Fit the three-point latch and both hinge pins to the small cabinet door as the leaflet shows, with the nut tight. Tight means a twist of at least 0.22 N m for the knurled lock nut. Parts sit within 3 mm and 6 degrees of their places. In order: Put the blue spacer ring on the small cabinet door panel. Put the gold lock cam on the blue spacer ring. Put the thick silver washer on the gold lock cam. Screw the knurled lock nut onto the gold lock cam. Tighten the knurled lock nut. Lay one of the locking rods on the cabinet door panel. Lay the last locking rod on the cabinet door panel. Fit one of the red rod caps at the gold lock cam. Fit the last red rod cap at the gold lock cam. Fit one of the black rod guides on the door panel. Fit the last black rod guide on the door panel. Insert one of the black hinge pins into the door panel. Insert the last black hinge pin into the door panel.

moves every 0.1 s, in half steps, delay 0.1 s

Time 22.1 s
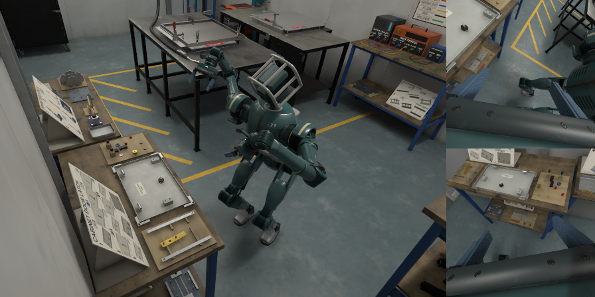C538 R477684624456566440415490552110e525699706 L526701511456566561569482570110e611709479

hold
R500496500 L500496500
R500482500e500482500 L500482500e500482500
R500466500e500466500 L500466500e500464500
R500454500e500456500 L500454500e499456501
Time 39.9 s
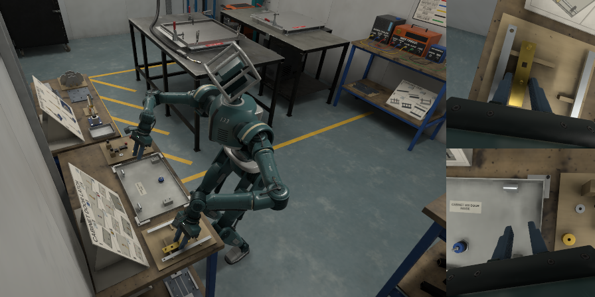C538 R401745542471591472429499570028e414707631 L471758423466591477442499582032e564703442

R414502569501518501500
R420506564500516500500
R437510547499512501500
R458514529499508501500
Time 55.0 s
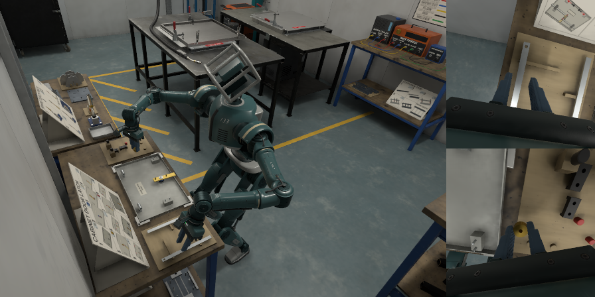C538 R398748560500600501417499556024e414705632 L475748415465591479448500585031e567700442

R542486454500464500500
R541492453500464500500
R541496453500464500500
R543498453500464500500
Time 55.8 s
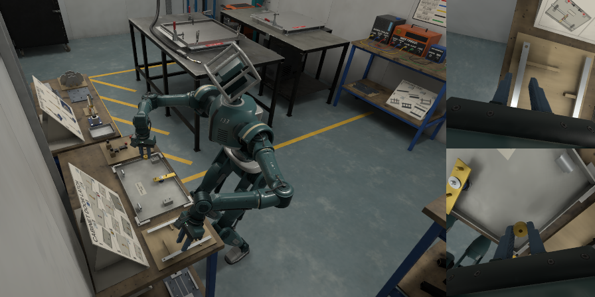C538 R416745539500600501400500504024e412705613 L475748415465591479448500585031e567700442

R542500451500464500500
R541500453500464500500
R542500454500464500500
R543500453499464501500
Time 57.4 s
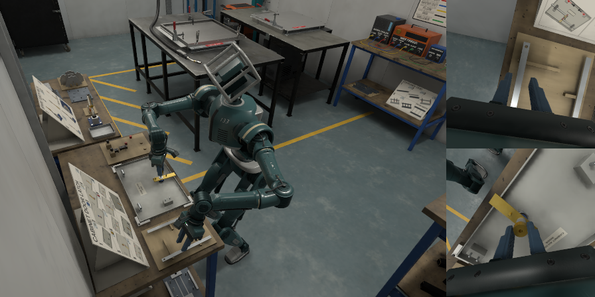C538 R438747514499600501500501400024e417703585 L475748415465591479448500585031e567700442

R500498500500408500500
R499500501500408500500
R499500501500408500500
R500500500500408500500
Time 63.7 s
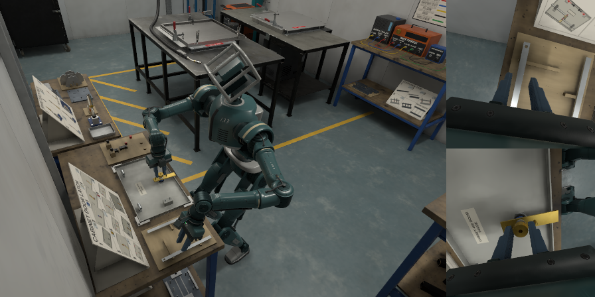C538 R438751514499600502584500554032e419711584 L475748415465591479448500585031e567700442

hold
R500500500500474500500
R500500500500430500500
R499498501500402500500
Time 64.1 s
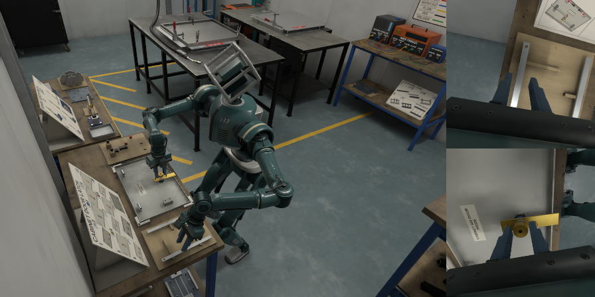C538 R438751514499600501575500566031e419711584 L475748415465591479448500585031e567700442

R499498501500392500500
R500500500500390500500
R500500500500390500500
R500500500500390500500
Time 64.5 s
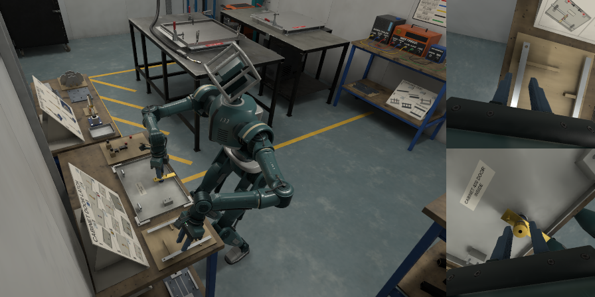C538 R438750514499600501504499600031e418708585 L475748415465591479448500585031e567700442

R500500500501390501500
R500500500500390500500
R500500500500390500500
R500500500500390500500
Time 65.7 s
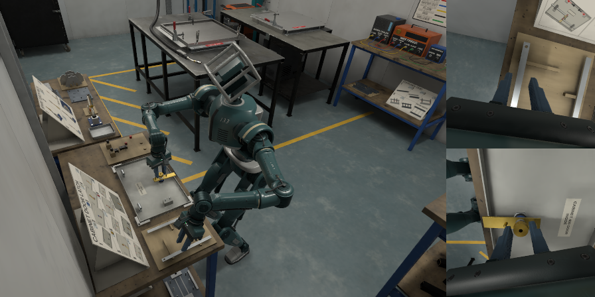C538 R438750514499600501437500423031e417703585 L475748415465591479448500585031e567700442

R500500500500390500500
R500500500500390500500
R500500500501390499500
R500500500503390500500
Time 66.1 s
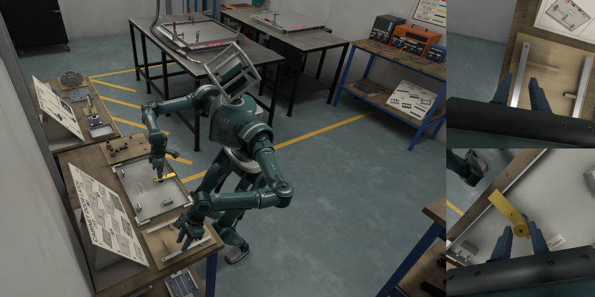C538 R438750514499600501515501401031e417702585 L475748415465591479448500585031e567700442

R500500500501390501500
R500500500500390500500
R500500500500390500500
R500500500501390499500
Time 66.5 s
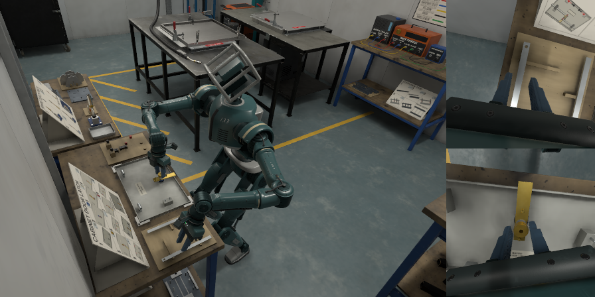C538 R438750514499600501583502444031e417701585 L475748415465591479448500585031e567700442

R500500500501390499500
R500500500500414500500
R499500501500460500500
R500500500500490500500
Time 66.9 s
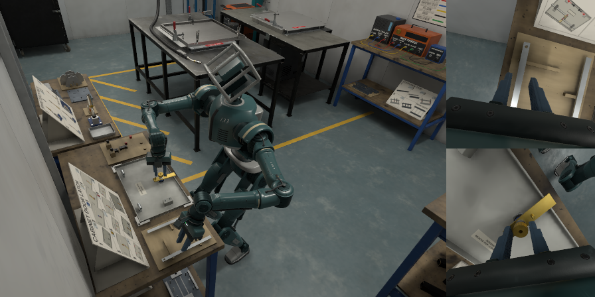C538 R438750514499600501600501510031e417701585 L475748415465591479448500585031e567700442

hold
hold
R500500500500500500469
hold
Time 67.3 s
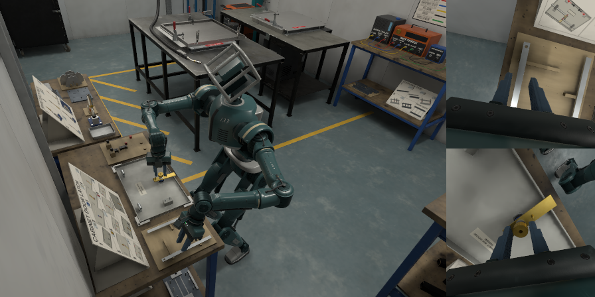C538 R438750514499600501599501511031e417701585 L475748415465591479448500585031e567700442

hold
hold
R500500500500526500500
R499500499500570500500
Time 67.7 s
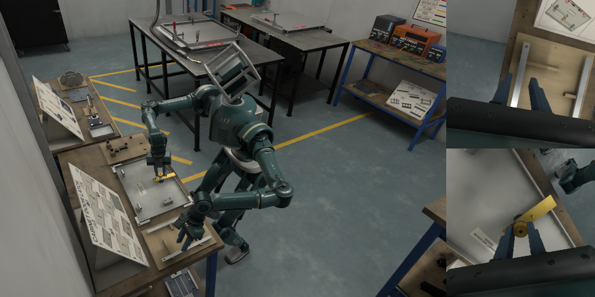C538 R438750514499600501600501509024e417701585 L475748415465591479448500585031e567700442

R499500499500600500500
R499500499499608501500
R497500500499610501500
R497500500499610501500
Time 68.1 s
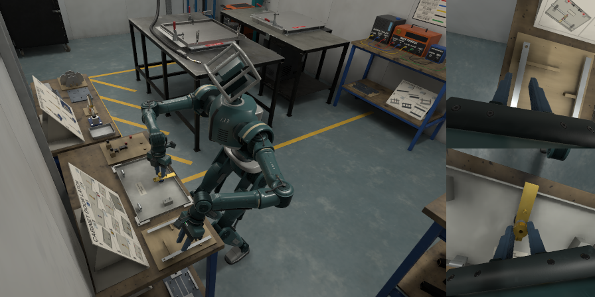C538 R438750514499600501580501440024e417701585 L475748415465591479448500585031e567700442

R497500500500612500500
R497500500500612500500
R497500500499610501500
R497500500499610501500
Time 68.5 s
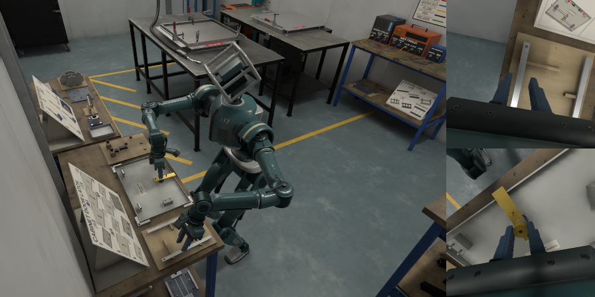C538 R438751514499600501510501400024e417702585 L475748414465591479448500585031e567700442

R497500500500610500500
R497500500500610500500
R497500500499610501500
R497500500499612501500
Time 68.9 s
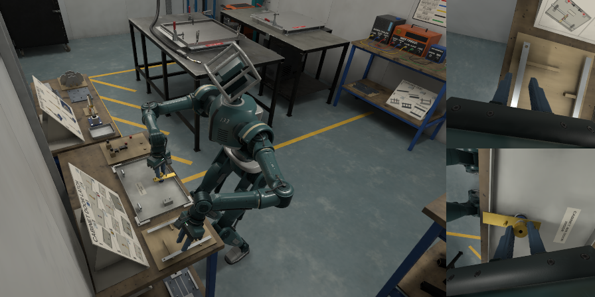C538 R438751514499600501433500425024e417703585 L475748414465591479448500585031e567700442

R497500500500610500500
R499498501500610500500
R499498501500610503500
R499498501500610500500
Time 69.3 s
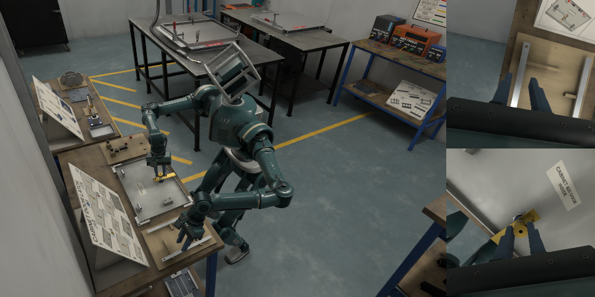C538 R438751514499600501400499499024e417704585 L475748414465591479448500585031e567700442

R499498501500610500500
R499498501500610500500e501512499
R499498501500612500500
R500498500501610501500
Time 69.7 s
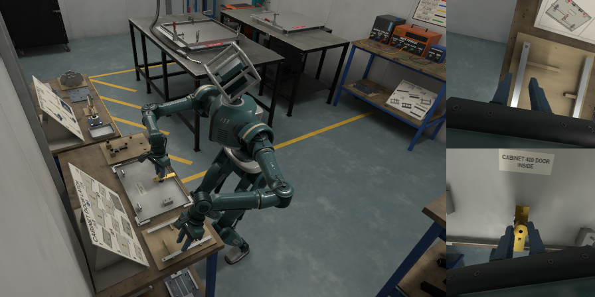C538 R438751514499600501432499573024e418706585 L475748414465591479448500585031e567700442

R500498500499610501500
R500498500499610501500
R500498500500610500500
R499498499500610500500
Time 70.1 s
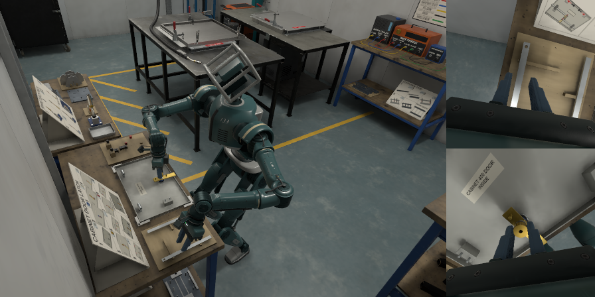C538 R437751514499600501498499600024e418707585 L475748415465591479448500585031e567700442

R500498497500610500500
R500498497499610501500
R500498497499586501500
R500498497497542500500
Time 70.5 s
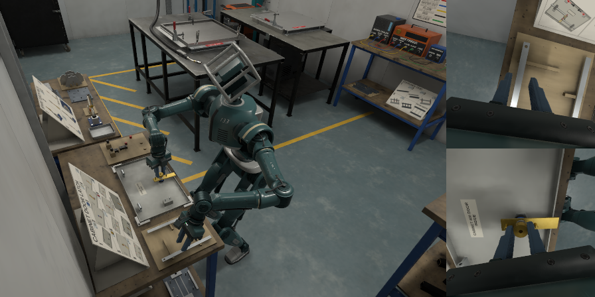C538 R438751514499600502578500563024e418709584 L475748415465591479448500585031e567700442

hold
hold
R499498496500500500510
R499498496500500500506
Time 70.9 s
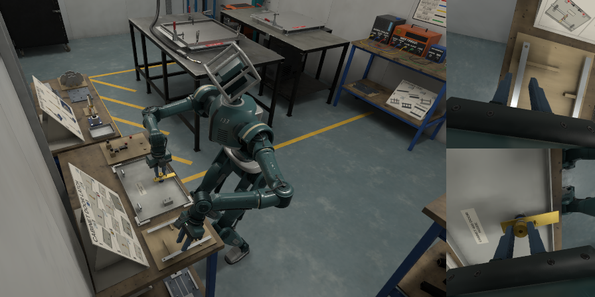C538 R438751514499600502584500554024e418710584 L475748415465591479448500585031e567700442

hold
hold
R501500501499492501500
R501500501500454500500
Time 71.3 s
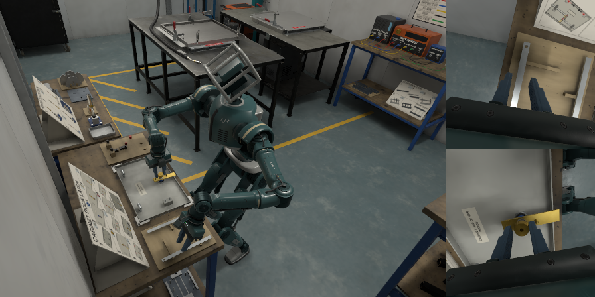C538 R437750514499600501584500555030e418709584 L475748415465591479448500585031e567700442

R500500500500412500500
R500500500500394500500
R499500501500390500500
R499500501501390501500
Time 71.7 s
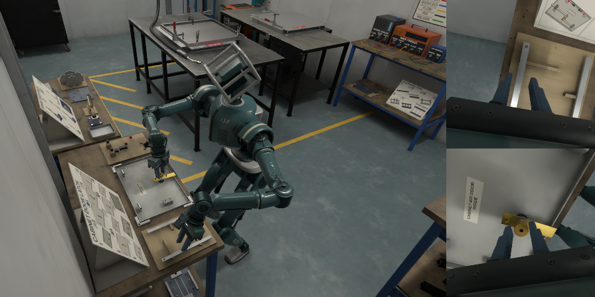C538 R438750514499600501534500594030e418708584 L475748415465591479448500585031e567701442

R500500500501390501500
R501500499501390499500
R500500500501390499500
R500500500500390500500
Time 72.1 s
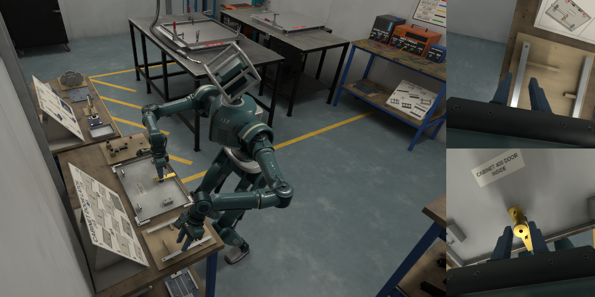C538 R437750514499600501454498589030e418706585 L475748415465591479448500585031e567701442

R500500500500390500500
R500500500500390500500
R500500500500390500500
R500500500500390500500
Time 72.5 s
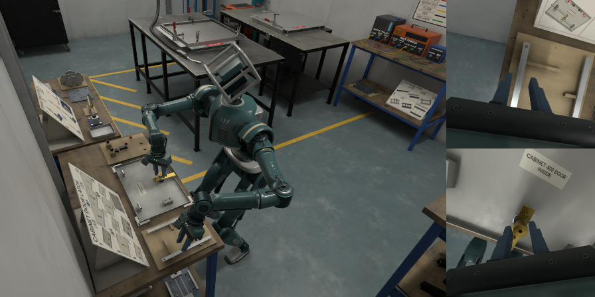C538 R437750514499600501406498535030e418705585 L475748415465591479448500585031e567701442

R500500500500390500500
R500500500500390500500
R500500500501390501500
R499500501501390501500
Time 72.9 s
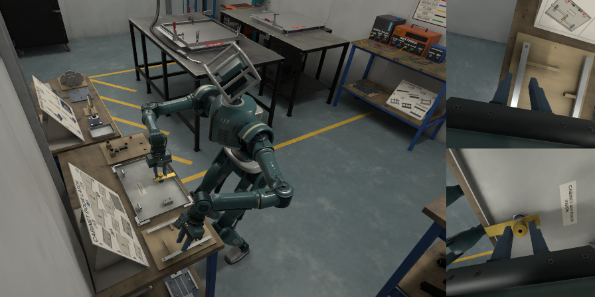C538 R437750514499600501416499445030e417703585 L475748415465591479448500585031e567701442

R500500500501390499500
R500500500501390499500
R500500500500390500500
R500500500500390500500
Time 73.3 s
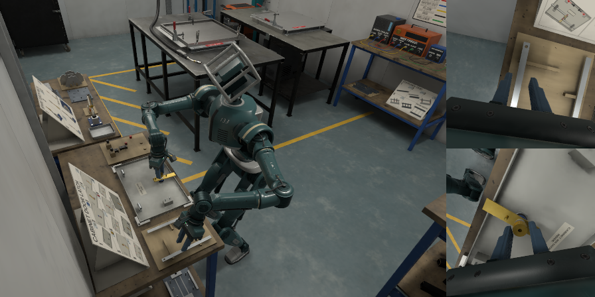C538 R437750514499600501484501401030e417702585 L475748415465591479448500585031e567701442

R500500500501390499500
R500500500501390499500
R500500500500390500500
R500500500500390500500
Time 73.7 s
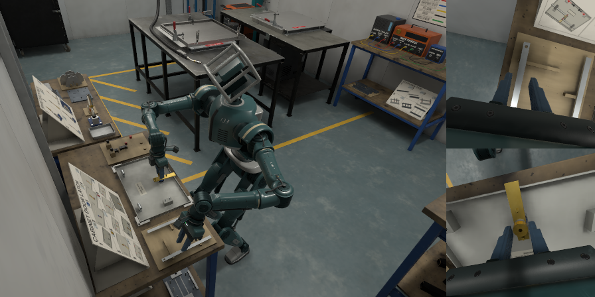C538 R437750514499600501562501422030e417702585 L475748414465591479448500585031e567701442

R500500500501390501500
R500500500501390501500
R500500500500398500500
R500500500500436500500
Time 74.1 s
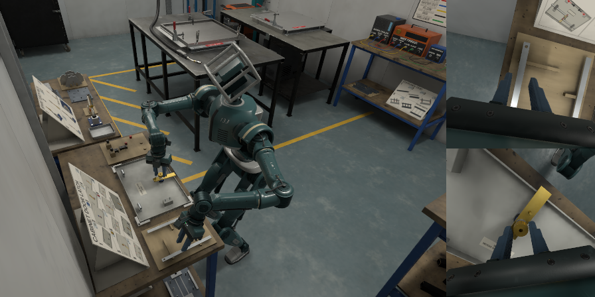C538 R438750514499600501600502492030e417701585 L475748415465591479448500585031e567701442

R500500500500476500500
R500500500
hold
R500500500500502500470
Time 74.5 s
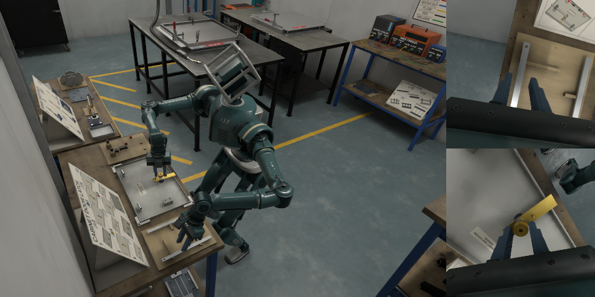C538 R437750514499600501599501512030e417701585 L475748415465591479448500585031e567701442

hold
hold
hold
R497500500500508500500
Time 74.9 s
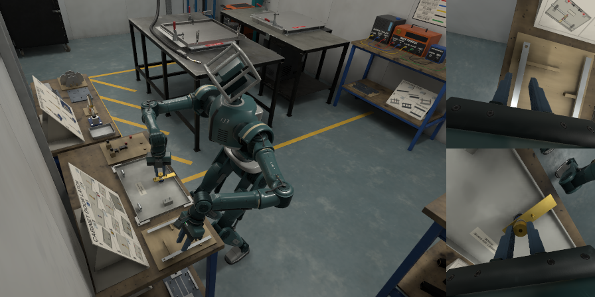C538 R438750514499600501599501511023e417701585 L475748415465591479448500585031e567701442

R497500500500546500500
R497500500500588500500
R499500499500608500500
R499500499499612501500
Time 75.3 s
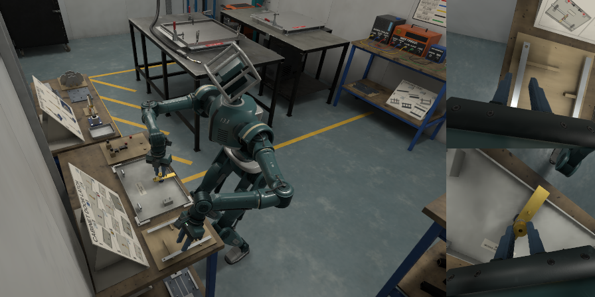C538 R438750514499600501595501468022e417701585 L475748415465591479448500585031e567701442

R499500499499612501500
R499500499499610501500
R499500499499610501500
R499500499499612501500
